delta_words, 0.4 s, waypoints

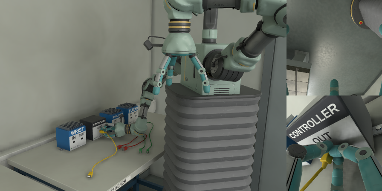R -245 579 1574, -97 12 20, 19 92 35, 0, tips 0 -11 144, -2 0 139, -5 11 144. L 98 142 751, 0 100 0, -19 0 98, 142, tips 0 82 147, 71 -41 147, -71 -41 147. Base. Camera 627, 0 22 98, 100 -1 0

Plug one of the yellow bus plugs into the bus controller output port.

R right 1 up 1 near 1 tipaway 0 open 28t500487502i519510507m485499502 L left 1 near 1 B500500500
